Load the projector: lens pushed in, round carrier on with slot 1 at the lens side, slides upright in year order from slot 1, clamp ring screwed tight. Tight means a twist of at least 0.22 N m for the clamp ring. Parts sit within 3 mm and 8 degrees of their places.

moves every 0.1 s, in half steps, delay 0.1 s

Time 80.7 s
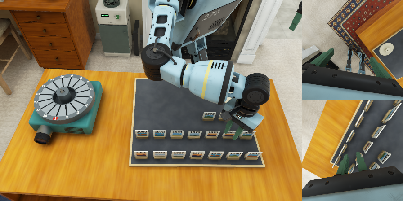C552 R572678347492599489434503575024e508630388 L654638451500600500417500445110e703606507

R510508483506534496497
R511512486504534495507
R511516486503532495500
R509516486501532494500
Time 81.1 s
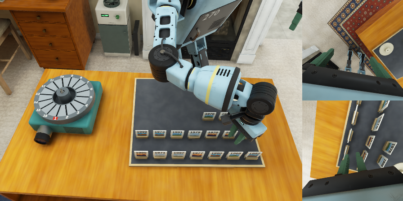C552 R575680343493600496456500590021e514631388 L654638451500600500417500445110e703606507

R509516486501534494500
R509516486501534494500
R509518486501532494497
R508516488503528495500
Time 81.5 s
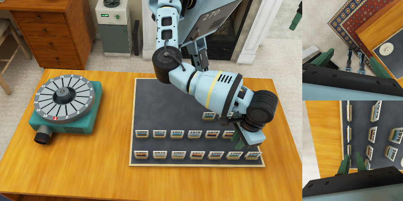C552 R577683341496600499479501598021e517633388 L654638451500600500417500445110e703606507

R508512488502524496500
R506508492499516497500
R504506495499510497500
R502504496
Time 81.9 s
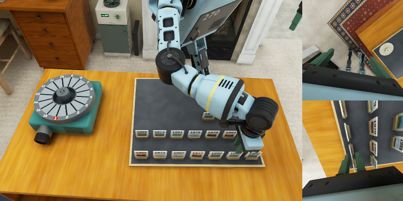C552 R578686338499600500497500600018e519634388 L654638451500600500417500445110e703606507

hold
R500500500500500500500
hold
R500502500500500500497
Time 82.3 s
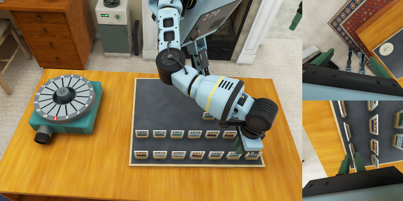C552 R578687338500600500499500600018e520635388 L654638451500600500417500445110e703606507

R498512499500502500500
R499522497
R501524498500502500500
R500522500500502500496
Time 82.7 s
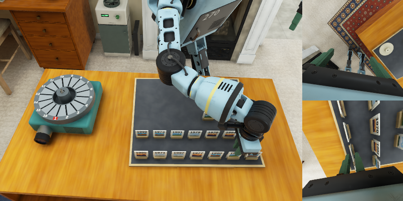C552 R578690338500600500500500600015e520636388 L654638451500600500417500445110e703606507

R500518500
R500514500
R500508500
hold
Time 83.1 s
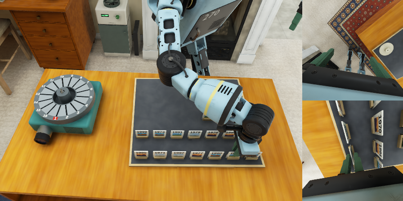C552 R578693338500600500501500600011e520637388 L654638451500600500417500445110e703606507

hold
R500500500500498500489
hold
R500500500500500500500
hold
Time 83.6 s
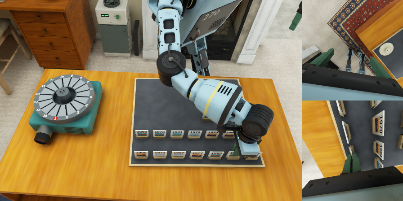C552 R578693337500600500500500600002e520637388 L654638451500600500417500445110e703606507

hold
hold
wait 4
R501492503
R499482502
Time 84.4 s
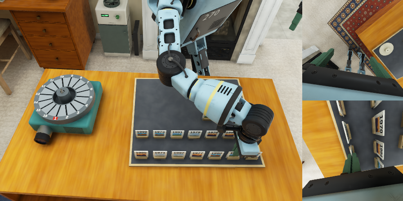C552 R578693337500600499501501600002e520637388 L654638451500600500417500445110e703606507

R496466503
R493454505
R489444510
R485442513
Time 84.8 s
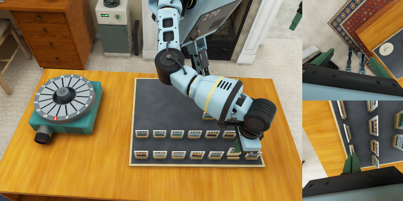C552 R577686338500600500500500600002e519635388 L654638451500600500417500445110e703606507

R482444514
R481450511
R485464508
R490476506
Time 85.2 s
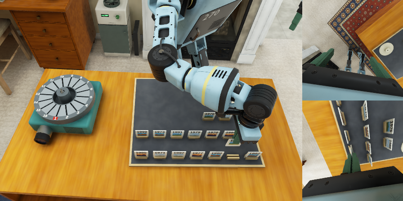C552 R573674341500600500501500600002e514630388 L654638451500600500417500445110e703606507

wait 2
R500500500
hold
R498500499
R490498502500502500500
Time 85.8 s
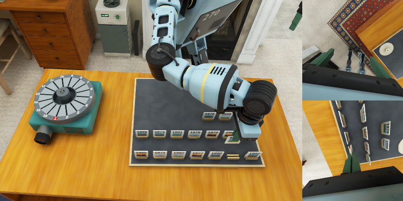C552 R573672341500600500500500600002e512629388 L654638451500600500417500445110e703606507

R478496505500506500500
R456494508500510500500
R435492511500514500500
R420488515500520500500
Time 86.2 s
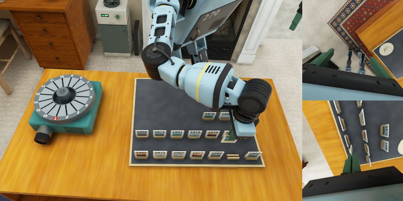C552 R568671342500600500504500600002e507629388 L654638451500600500417500445110e703606507

R413488520502522501500
R410488521502522501500
R410486521500522500500
R410486521500522500500
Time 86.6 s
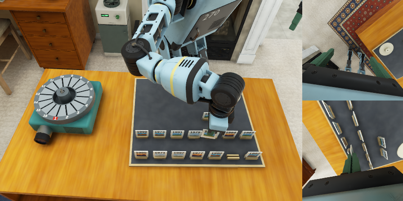C552 R549669346500600500520500598002e490628393 L654638451500600500417500445110e703606507

R410486521502522501500
R412490522503522499500
R409492523500524500500
R411490524500524500500
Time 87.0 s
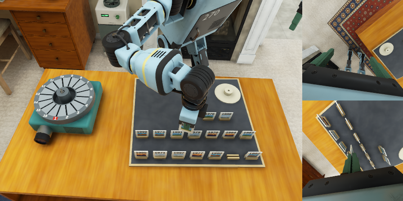C552 R530666350500600500536500593002e475626402 L654638451500600500417500445110e703606507

R412488522500522500500
R411488519502522501500
R411486519502522501500
R409484518500522500500
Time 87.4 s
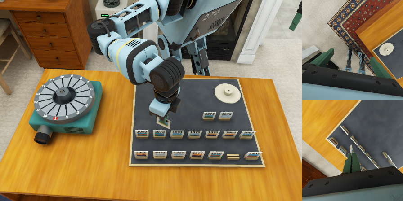C552 R510664355500600500551500586002e462622413 L654638451500600500417500445110e703606507

R407484518500522500500
R407488518500522500500e464490552
R407490518500522500500
R406486519500522500500
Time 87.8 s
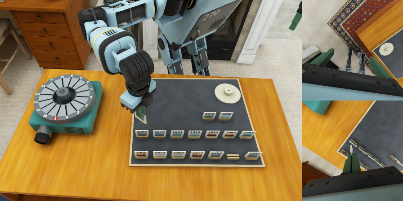C552 R491661359500600500565500576002e453618425 L654638451500600500417500445110e703606507

R407480522500524500500
R412486522502524501500e478492545
R417490520502526501500
R419496516499528502500
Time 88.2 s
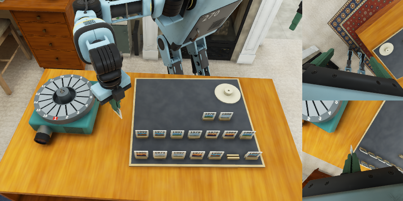C552 R471657363501600500577499564002e447616435 L654638451500600500417500445110e703606507

R417502516499530502500
R421500517500534500500
R424498519500534500500
R426498515500534500500e493502519
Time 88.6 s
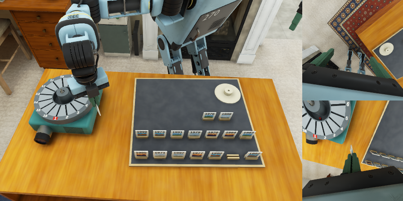C552 R453657367501600500590499544002e444614442 L654638451500600500417500445110e703606507

R428498512500534500500
R427498514500536500500
R424502515501536503500
R424504515499532502500
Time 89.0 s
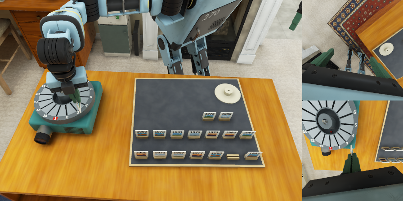C552 R437657370501600500598499519002e443614446 L654638451500600500417500445110e703606507

R424510515500530500500
R428520512500524500500
R438532510499518502500
R454542509499510502500e500514496
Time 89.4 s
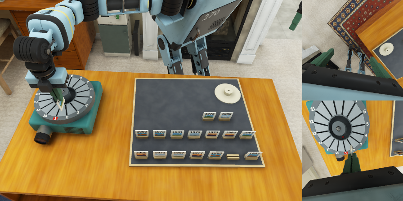C552 R421659373501600500600499497002e443613446 L654638451500600500417500445110e703606507

R469544505
R486536502
R496524503500500500500
R502514501
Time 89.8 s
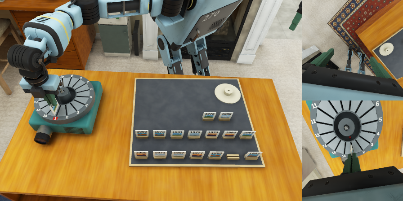C552 R414668374501600500600499493002e443616445 L654638451500600500417500445110e703606507

hold
hold
hold
hold
R500500504
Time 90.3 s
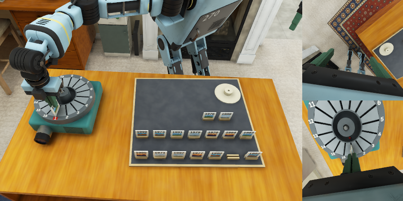C552 R414670374501600500600499493002e443616446 L654638451500600500417500445110e703606506

R501502507500502500500
R501502507
R501502507
hold
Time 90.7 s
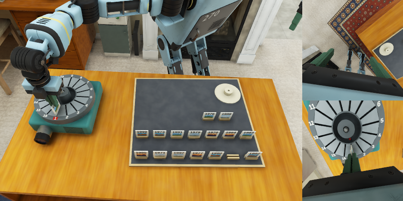C552 R414670375501600500600499492002e443616447 L654638451500600500417500445110e703606506

R501500503
hold
hold
R499502497
hold
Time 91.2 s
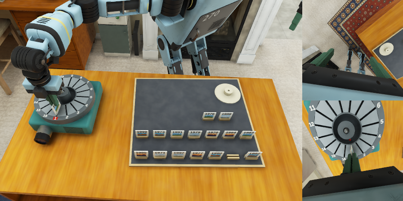C552 R414670376501600500600499492002e442615448 L654638451500600500417500445110e703606506

hold
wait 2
R500502500502500501500
R498504499
R499506497
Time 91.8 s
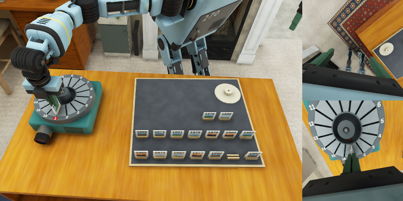C552 R414670376500600500600500492002e443616447 L654638451500600500417500445110e703606506

R500506500
R499506502
R499504502
R500504500
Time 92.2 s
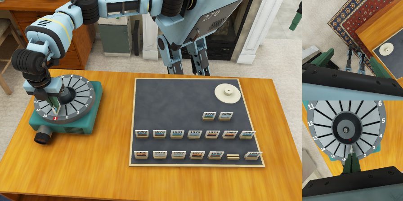C552 R414672376500600501600500492002e443616447 L654638451500600500417500445110e703606506

R500506500
R501510498
R501514498
R501514498
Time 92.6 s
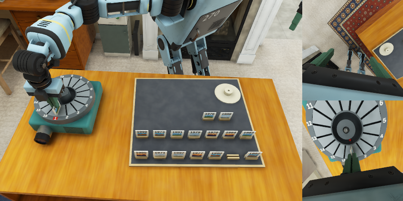C552 R414673376500600501600500492002e443616447 L654638451500600500417500445110e703606506

R500512500
R500512500
R500510500
R502508501
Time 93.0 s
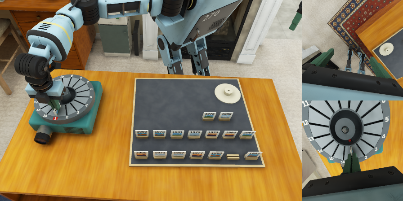C552 R414676375500600501600500492002e443616446 L654638451500600500417500445110e703606506

R501506503
R498504504
R500500500
hold
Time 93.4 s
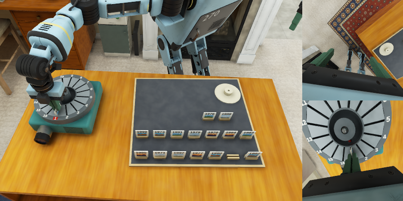C552 R414677376500600500600500492002e443617447 L654638451500600500417500445110e703606506

hold
hold
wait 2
R499500502500500500514
R499500502500500500508
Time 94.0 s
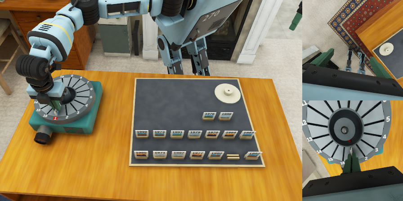C552 R414677376500600501600500492002e443616447 L654638451500600500417500445110e703606506

hold
hold
hold
hold
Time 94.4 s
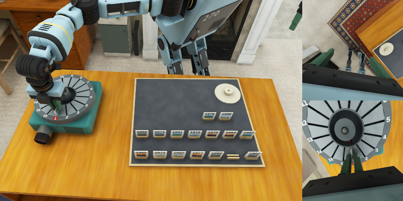C552 R414677376500600501600500492010e443616447 L654638451500600500417500445110e703606506

hold
R500490500
R502478501
R504462500500498500500
R511450496500496500500
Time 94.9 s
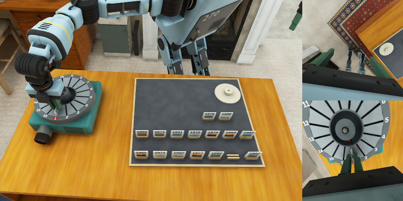C552 R414675376500600501600500492010e443616447 L654638451500600500417500445110e703606506

R525450494500492500500
R543458494500486500505
R565478494500478500500
R583496493500474500500e497502512
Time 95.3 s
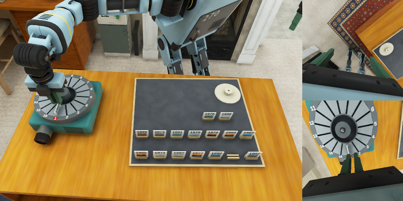C552 R420665375500600500600500498015e443613448 L654638451500600500417500445110e703606506

R594504490500472500500
R596504489501470498500
R598504490501468498500
R598504490501470498500e502508487
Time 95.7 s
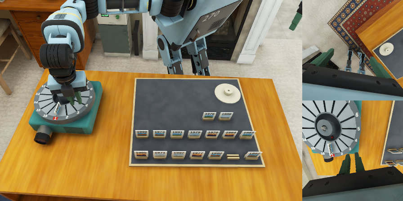C552 R439664373500600500598500519015e442613450 L654638451500600500417500445110e703606506

R598504490501470498500
R597502487500470500504
R597502487500470500500
R595500486501470498500
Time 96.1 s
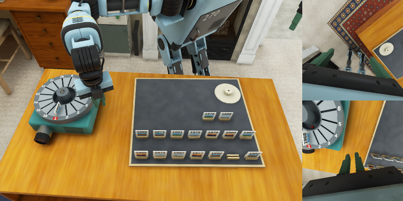C552 R460665371499600501591500541019e443614446 L654638451500600500417500445110e703606507

R593502487501470498500
R588506487500470500500
R589508485500470500500
R589510485501470498503
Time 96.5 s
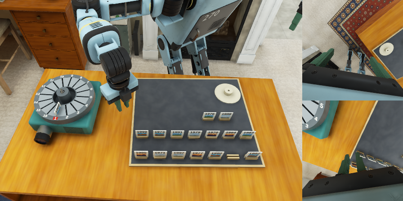C552 R480666368499600501580500560019e446615437 L654638451500600500417500445110e703606507

R591510491501470498500
R591510495498470499500
R592512493498470499496
R594512490500470500500
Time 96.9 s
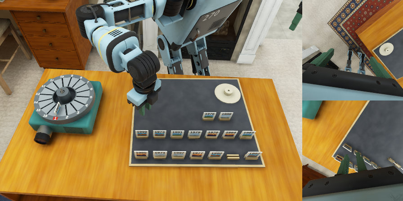C552 R499668366500600500564500577022e452618426 L654638451500600500417500445110e703606507

R594516485500470500500
R592520484500470500500
R591520486501470498500
R592514489501470498500e557516445
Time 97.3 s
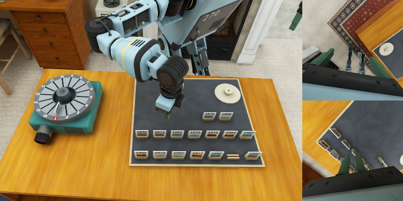C552 R520671363499600500545500589018e462623413 L654638451500600500417500445110e703606507

R595512488500470500500
R595512486498470499500
R595514488500470500500
R589514490500472500500
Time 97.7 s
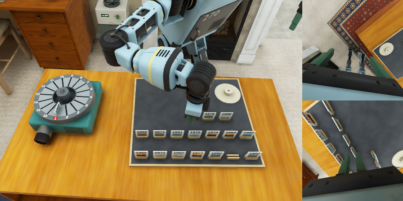C552 R540674361500600501524499597018e475627401 L654638451500600500417500445110e703606507

R582522491498474499500
R571534492498478499500
R549542495500484500500
R529544496500490500500
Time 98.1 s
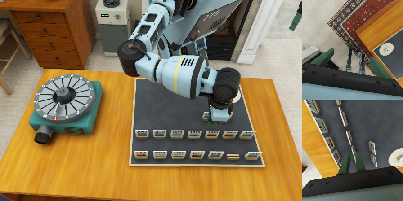C552 R558679359499600500504500600018e490632394 L654638451500600500417500445110e703606507

R512538499
R504528502
R499514502
hold
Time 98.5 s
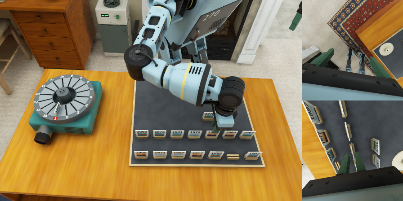C552 R562687358499600500500500600018e493635393 L654638451500600500417500445110e703606507

hold
hold
R500508500499500497503
R499514502499500497495
R499520502
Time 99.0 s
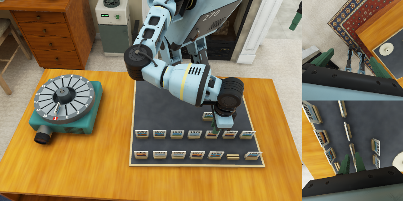C552 R562688359500600500500500600020e493635393 L654638451500600500417500445110e703606507

R500522500500502500496
R500520500
R501514498
R501508498
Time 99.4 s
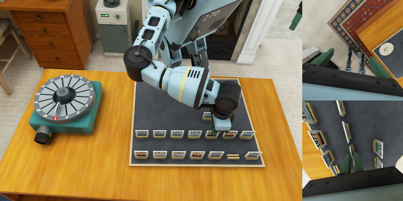C552 R562693359501600500501500600011e492637394 L654638451500600500417500445110e703606507

hold
hold
R500500500500500500489
hold
hold
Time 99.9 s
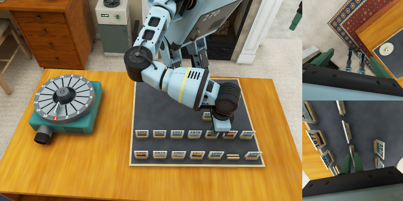C552 R562694359501600500501500600010e493637394 L654638451500600500417500445110e703606507

hold
hold
hold
R499490502e496490498
R499478502
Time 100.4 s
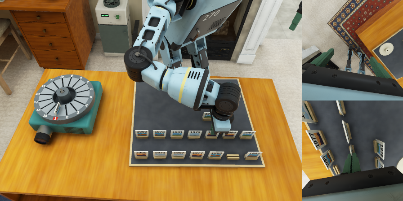C552 R562694359500600500501500600002e493637394 L654638451500600500417500445110e703606507

R500460500
R502442501
R499428502
R492420503
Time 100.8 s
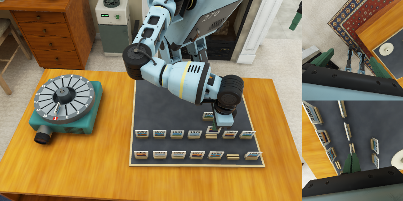C552 R562684359501600500501500600002e492634393 L654638451500600500417500445110e703606506

R477428502500506500500
R461444503500510500500
R440462505502516501500
R423478507502520501500
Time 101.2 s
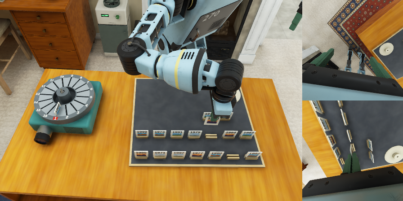C552 R555670359501600500506500600002e489629394 L654638451500600500417500445110e703606506

R413488509500522500500
R411492510500522500500
R410490512502524501500
R409488514502524501500
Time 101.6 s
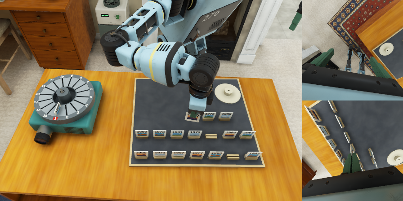C552 R537667361501600500523500597002e475626402 L654638451500600500417500445110e703606506

R409488514500522500500
R409492514500522500500
R409494514500524500500
R409494514500524500500
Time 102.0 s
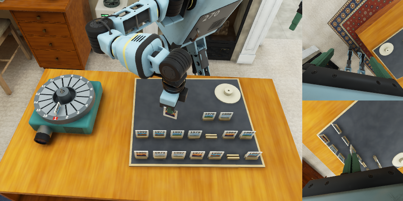C552 R517665364501600500539500592002e461623413 L654638451500600500417500445110e703606506

R407492513500524500500
R407492513502524501500
R410492512502522501500e467490555
R414490512499522502500
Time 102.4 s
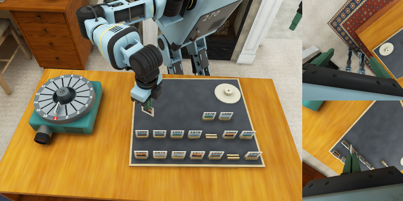C552 R497663367501600500555499583002e451618427 L654638451500600500417500445110e703606506

R412488513499524502500
R409490514502524501500
R408490511500524500500
R406490510500522500500
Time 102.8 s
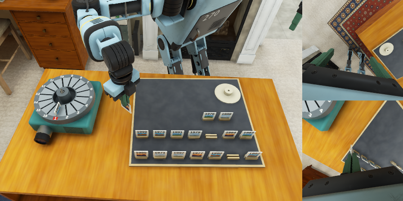C552 R475660370501600500571500571002e445615440 L654638451500600500417500445110e703606507

R405490512500522500500e488498539
R405488512500524500500
R407488513499524502500
R407488513499524502500
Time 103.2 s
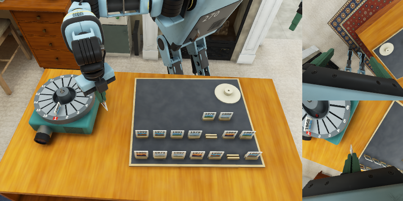C552 R457658372501600500580499559002e443615446 L654638451500600500417500445110e703607506

R408490511502524501500
R412492509502522501500e497502507
R412496509499522502500
R413504509499522502500
